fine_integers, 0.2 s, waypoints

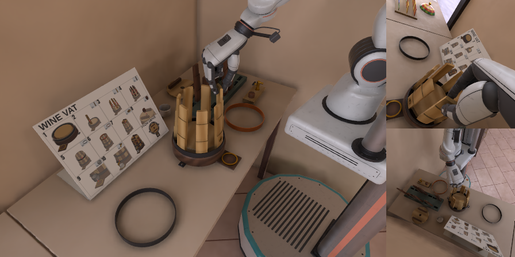R 406 279 1026, -1 -2 -100, 44 90 -2, 0, tips 21 53 177, 23 79 178, 9 64 89, -15 61 79, -31 60 72. Camera -69 865 1533, 53 -51 -68, -69 -72 0
40639,27948,102592,-7082,-30552,383,0,2146,5261,17669,2274,7947,17831,949,6432,8927,-1469,6126,7937,-3112,5955,7188

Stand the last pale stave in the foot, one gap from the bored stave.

40546,27656,102231,-7218,-30536,92,16,2408,6763,17234,2475,6465,17317,944,6425,8902,-1506,6176,7901,-3002,5877,7267
